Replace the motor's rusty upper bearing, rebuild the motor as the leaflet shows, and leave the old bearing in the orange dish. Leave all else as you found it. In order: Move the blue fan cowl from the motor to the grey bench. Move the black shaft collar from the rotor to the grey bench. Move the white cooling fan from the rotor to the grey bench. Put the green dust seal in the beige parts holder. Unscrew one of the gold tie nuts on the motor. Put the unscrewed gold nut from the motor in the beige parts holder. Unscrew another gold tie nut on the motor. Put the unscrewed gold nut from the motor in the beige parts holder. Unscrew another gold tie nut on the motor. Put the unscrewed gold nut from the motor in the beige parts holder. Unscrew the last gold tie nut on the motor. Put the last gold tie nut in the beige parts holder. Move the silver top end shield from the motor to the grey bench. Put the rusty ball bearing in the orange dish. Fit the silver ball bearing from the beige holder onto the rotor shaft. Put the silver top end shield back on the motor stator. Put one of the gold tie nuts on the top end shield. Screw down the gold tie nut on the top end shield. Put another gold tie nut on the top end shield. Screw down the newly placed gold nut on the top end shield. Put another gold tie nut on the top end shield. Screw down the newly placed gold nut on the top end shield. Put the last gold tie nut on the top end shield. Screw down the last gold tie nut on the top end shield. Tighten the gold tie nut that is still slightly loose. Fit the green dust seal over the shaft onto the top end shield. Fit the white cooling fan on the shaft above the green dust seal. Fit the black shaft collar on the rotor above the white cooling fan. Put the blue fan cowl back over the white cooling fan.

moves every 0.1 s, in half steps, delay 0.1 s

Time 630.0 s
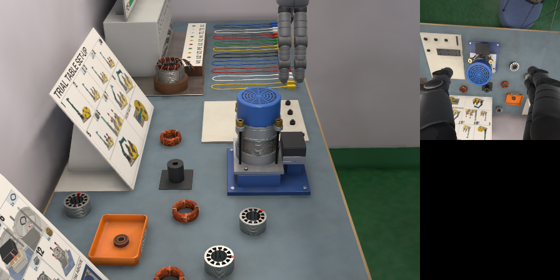C532 R541596494499600501494501400152t500409677i515590678m485590678e627487558

hold
hold
hold
hold
R501498496
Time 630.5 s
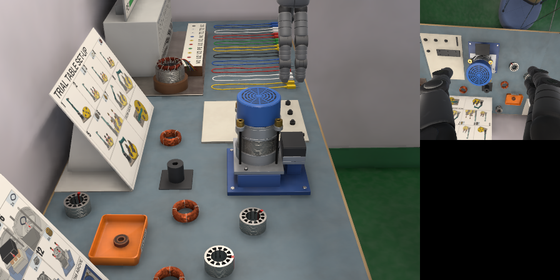C532 R541596494500600501494501400152t500409677i515590678m485590678e627487558

hold
hold
hold
hold
hold
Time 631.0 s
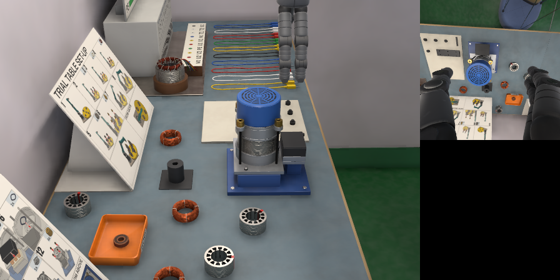C532 R541596494500600501494501400152t500409677i515590678m485590678e627487558

done
